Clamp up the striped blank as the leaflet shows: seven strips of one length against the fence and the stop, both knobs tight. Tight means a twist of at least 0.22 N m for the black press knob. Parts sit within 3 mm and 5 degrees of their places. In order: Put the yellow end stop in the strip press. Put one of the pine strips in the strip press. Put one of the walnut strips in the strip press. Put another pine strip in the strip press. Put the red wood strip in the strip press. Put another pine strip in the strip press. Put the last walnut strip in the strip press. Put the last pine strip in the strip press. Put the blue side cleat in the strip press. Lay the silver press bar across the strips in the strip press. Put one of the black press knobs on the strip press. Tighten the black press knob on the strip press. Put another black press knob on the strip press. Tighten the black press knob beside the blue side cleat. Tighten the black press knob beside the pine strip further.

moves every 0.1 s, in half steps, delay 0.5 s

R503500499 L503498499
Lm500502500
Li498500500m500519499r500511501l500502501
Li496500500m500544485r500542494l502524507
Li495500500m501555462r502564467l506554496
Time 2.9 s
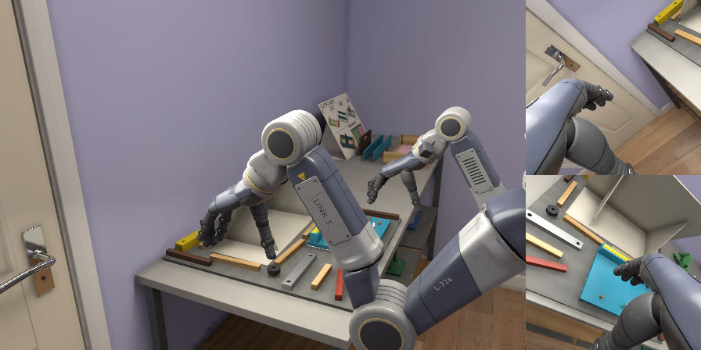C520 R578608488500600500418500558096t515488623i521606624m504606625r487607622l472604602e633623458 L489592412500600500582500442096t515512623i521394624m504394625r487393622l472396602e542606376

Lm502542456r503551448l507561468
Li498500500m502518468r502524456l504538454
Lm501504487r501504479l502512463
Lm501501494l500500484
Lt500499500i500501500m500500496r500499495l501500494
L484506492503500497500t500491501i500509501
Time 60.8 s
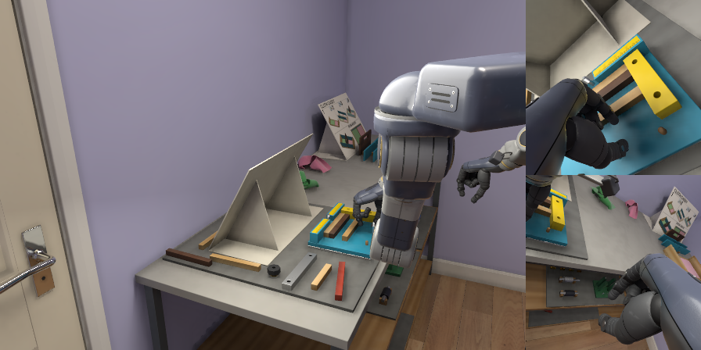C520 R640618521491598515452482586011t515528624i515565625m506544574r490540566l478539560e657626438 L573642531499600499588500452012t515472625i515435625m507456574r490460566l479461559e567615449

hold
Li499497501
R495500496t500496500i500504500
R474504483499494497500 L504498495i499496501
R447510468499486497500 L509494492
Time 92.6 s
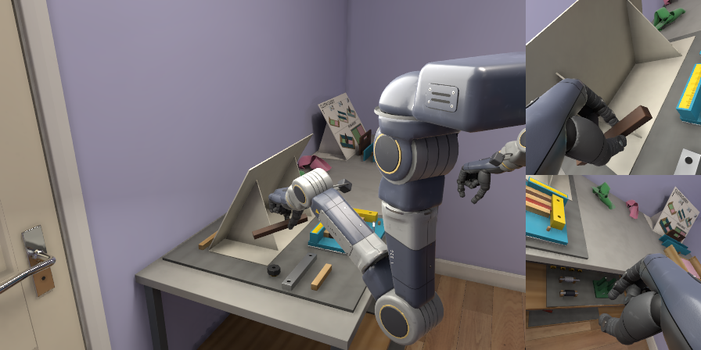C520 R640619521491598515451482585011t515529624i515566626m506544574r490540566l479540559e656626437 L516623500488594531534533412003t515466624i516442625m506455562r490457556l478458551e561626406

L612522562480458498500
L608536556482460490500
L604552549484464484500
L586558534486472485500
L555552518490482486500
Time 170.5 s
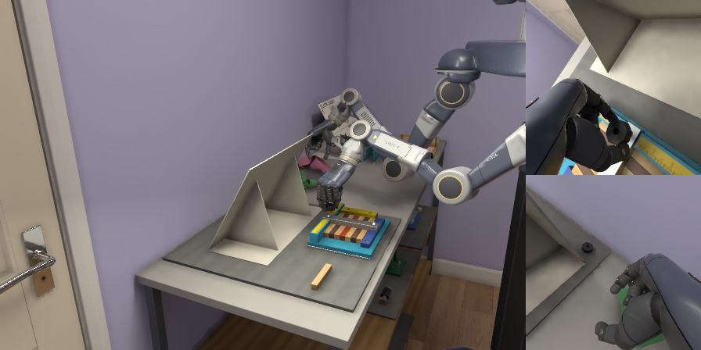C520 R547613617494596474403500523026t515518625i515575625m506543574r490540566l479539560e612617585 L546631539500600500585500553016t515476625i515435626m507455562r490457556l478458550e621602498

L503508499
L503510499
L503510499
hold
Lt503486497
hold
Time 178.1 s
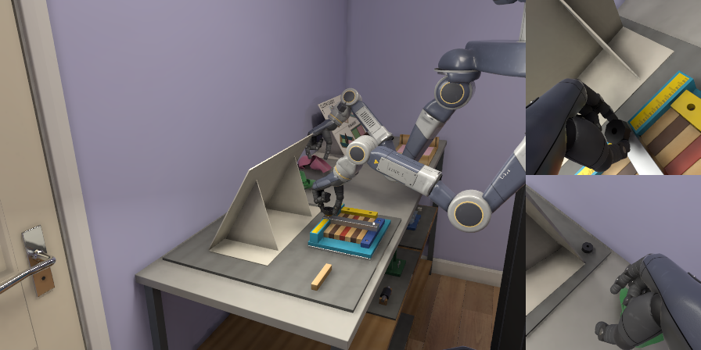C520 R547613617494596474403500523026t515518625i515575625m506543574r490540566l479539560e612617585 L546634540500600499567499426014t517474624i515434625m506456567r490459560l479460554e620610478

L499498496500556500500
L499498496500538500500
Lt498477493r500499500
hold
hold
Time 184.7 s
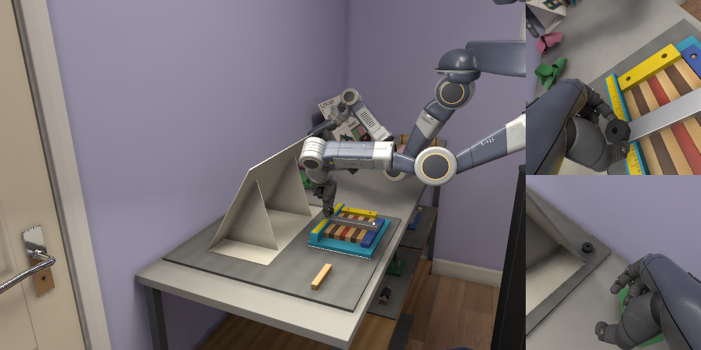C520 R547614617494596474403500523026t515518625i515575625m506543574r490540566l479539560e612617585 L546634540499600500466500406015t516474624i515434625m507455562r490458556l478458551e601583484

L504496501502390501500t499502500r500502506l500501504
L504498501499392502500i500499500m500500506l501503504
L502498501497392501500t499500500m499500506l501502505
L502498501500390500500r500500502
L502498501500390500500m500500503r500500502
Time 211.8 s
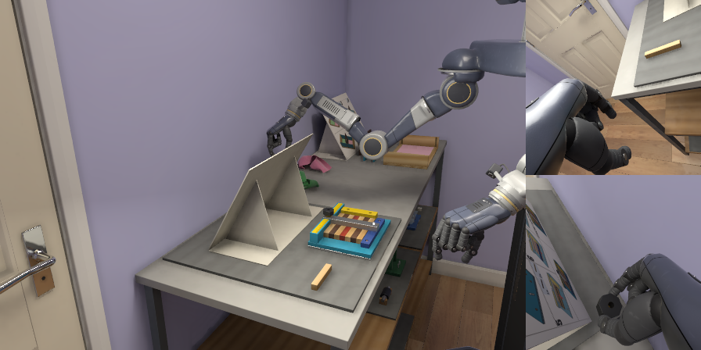C520 R514607607503598479401500487015t515527624i515568625m507545563r490543556l478541551e594598591 L595618442483599500599517501026t515481624i515425625m507456574r490460566l478461559e674626469

B482505458
B488503473
B495501489
hold
R498500499501500498500
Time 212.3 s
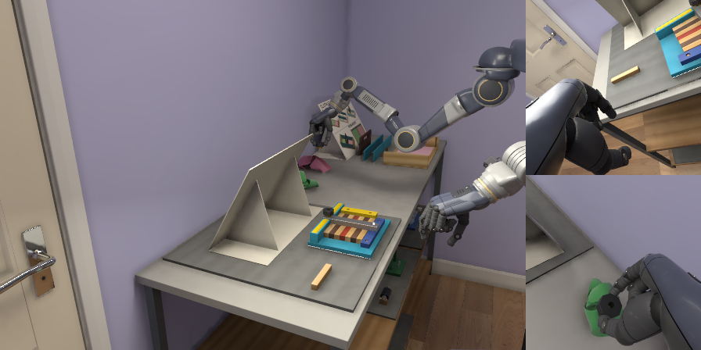C520 R556607641497598479401499511015t515527624i515568625m507545563r490543556l478541551e627598606 L595618461483599504596517478026t515481624i515425625m507456574r490460566l478461559e678626469

hold
hold
hold
hold
hold
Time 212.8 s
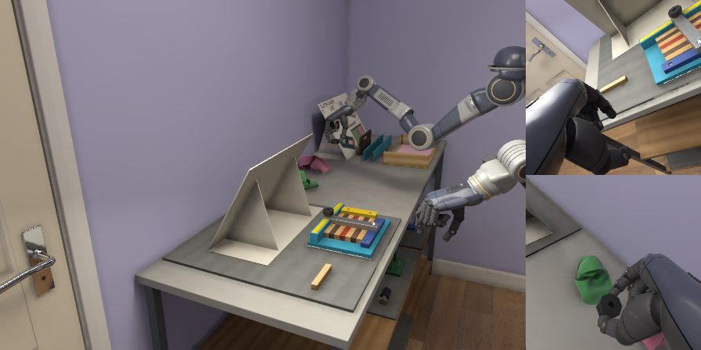C520 R568607648496598479402500518015t515527624i515568625m507545563r490543556l478541551e640598609 L595618466484599505594517472026t515481624i515425625m507456574r490460566l478461559e679626469

hold
hold
R504502468500488500500
R507506435502474501500
R508514404503462499500
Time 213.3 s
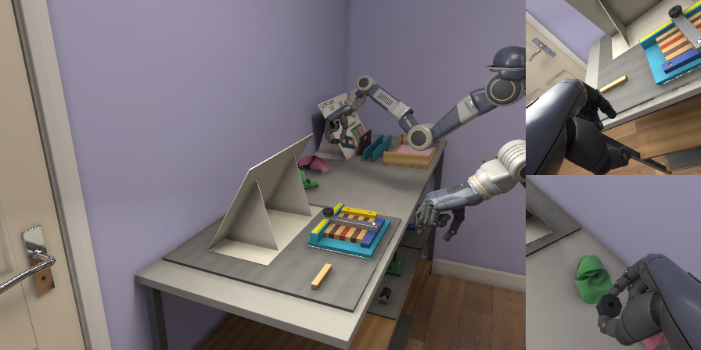C520 R568607648496598479402500518015t515527624i515568625m507545563r490543556l478541551e640597610 L595618466484599505595517472026t515481624i515425625m507456574r490460566l478461559e679626469

R509520383503454499500
R508520372503450499500
R507518370501450498500
R506520373501450498500
R503520375501448498500
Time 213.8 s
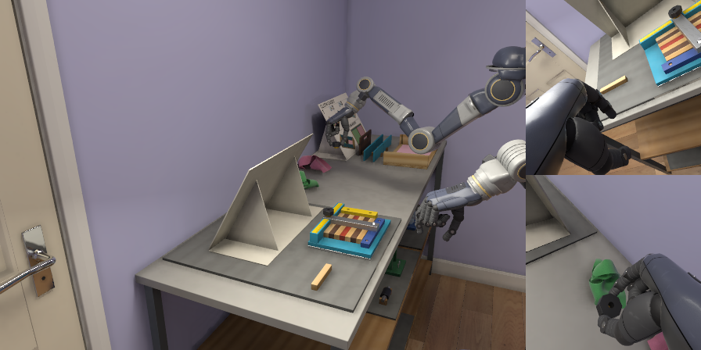C520 R568608639499598480400500504015t515527624i515568625m507545563r490543556l478541551e641600607 L595618466484599505594517472026t515481624i515425625m507456574r490460566l478461559e679626469

R505518375500448500500
R508516374498448499500
R508516372498448499500
R506518372498450499500
R506520372498450499500
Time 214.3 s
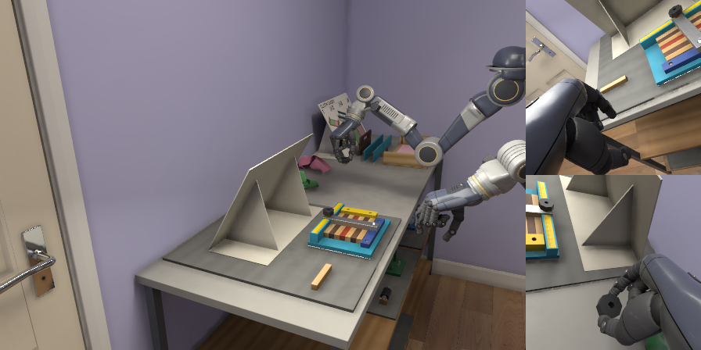C520 R570614605509598485409502458015t515527624i515568625m507545563r490543556l478541551e642607597 L595618466484599505595517472026t515481624i515425625m507456574r490460566l478461559e679626469

R506518373496448499500
R508516374494448500500
R510516373494450500500
R510518373494450498500
R508518380495452496500
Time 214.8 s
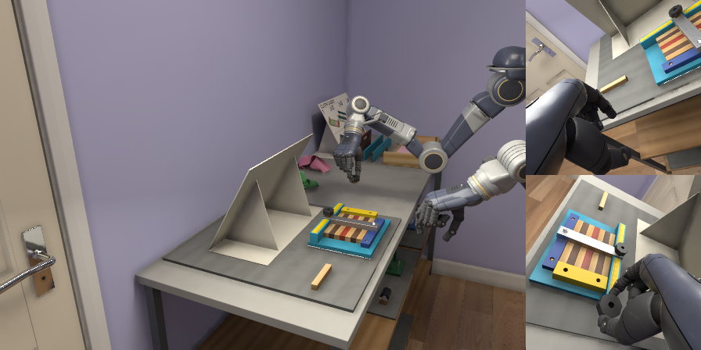C520 R572620569516598491441502420015t515527624i515568625m507545563r490543556l478541551e640609587 L595618466484599505595517472026t515481624i515425625m507456574r490460566l478461559e679626469

R509522410496464499500
R509524442496476501500
R507516473498488499500
R504504495
hold
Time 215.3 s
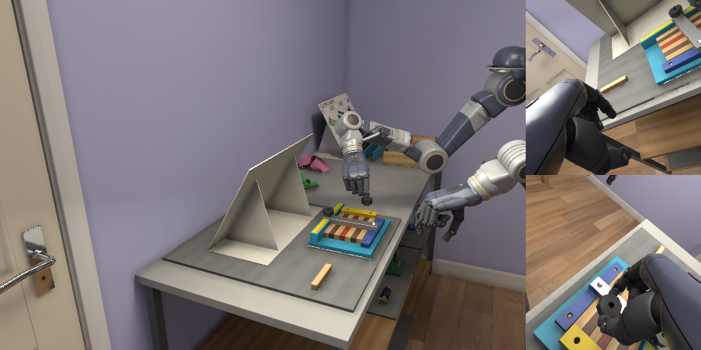C520 R574625534522598496487499401015t515527624i515568625m507545563r490543556l478541551e633605576 L595618466484599505595517472026t515481624i515425625m507456574r490460566l478461559e679626469

hold
hold
hold
R503498503
hold
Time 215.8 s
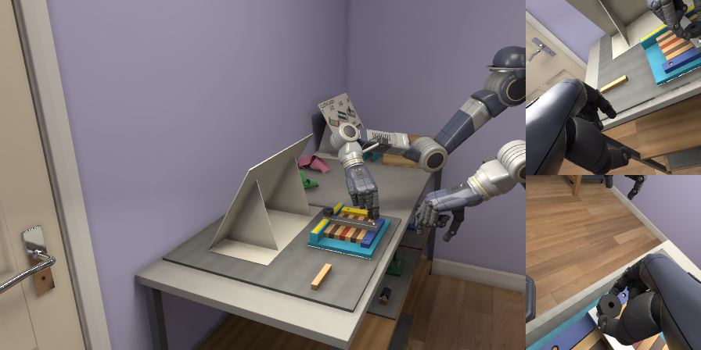C520 R575629523523597499503498400015t515527624i515568625m507545563r490543556l478541551e629601569 L595618466484599505595517472026t515481624i515425625m507456574r490460566l478461559e679626469

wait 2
R503500503499500502500
R507502504496500505500
R507506504496500507500
R508508502
R506508502499500502500
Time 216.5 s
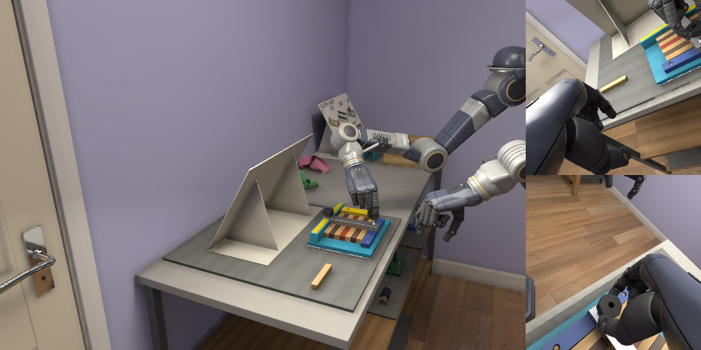C520 R575629523523597498502498400015t515527624i515568625m507545563r490543556l478541551e629602570 L595618466484599505595517472026t515481624i515425625m507456574r490460566l478461559e679626469

R504510501
R504510501
R502510501
R501506503t500510498i501488497
R504498501
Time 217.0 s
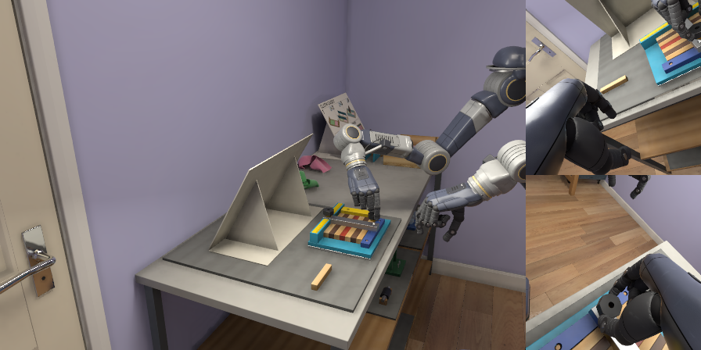C520 R576631524519598496503496400015t515527624i515568625m507545563r490543556l478541551e632604570 L595618466484599505594517472026t515481624i515425625m507456574r490460566l478461559e679626469

hold
R501500503
hold
hold
hold
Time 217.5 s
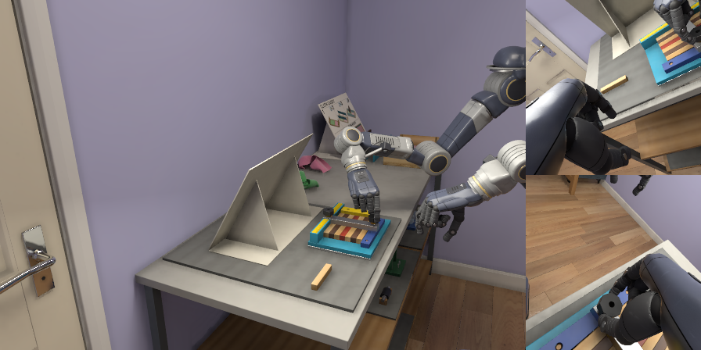C520 R576633524519598496503495400014t515528624i515569625m507545563r490543556l478541551e632605570 L595618466484599505594517472026t515481624i515425625m507456574r490460566l478461559e679626469

R503500503499540502500t501511497i503485496
R505500504499580502500t501516495i503481494
R507498504500594500500t501517495i503481494
R505500504500594500500t502518495i503479493
R505500504500594500500
R506500502500594500500
R506500502499594502500
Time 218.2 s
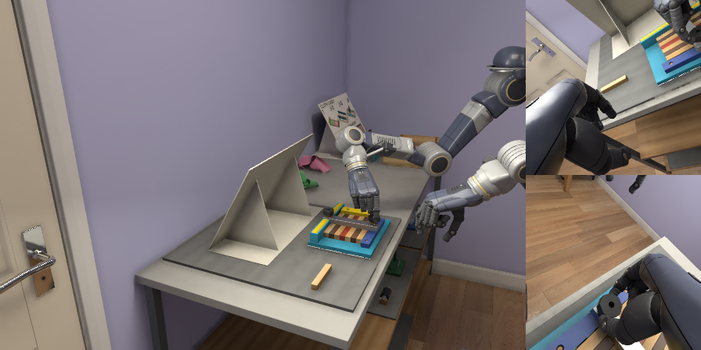C520 R576633524518598494491496401014t515527624i515568625m507545563r490543556l478541551e636608571 L595618466484599505595517472026t515481624i515425625m507456574r490460566l478461559e679626469

R506498502499594502500
R506500500500594500500
R504500499500594500500
R504500499502594501500
R504498499502594501500
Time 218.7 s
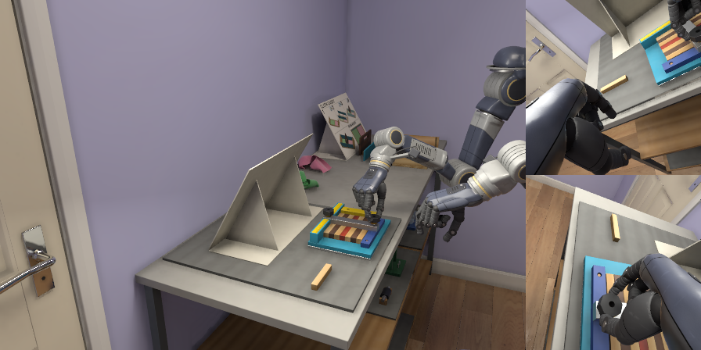C520 R576633524507598482417496445014t514528624i516569625m507545563r490543556l478541551e657621569 L595618466484599505595517472026t515481624i515425625m507456574r490460566l478461559e679626469

R503498499500594500500
R503498499500586500500
R504498501502554501500
R504498501
hold
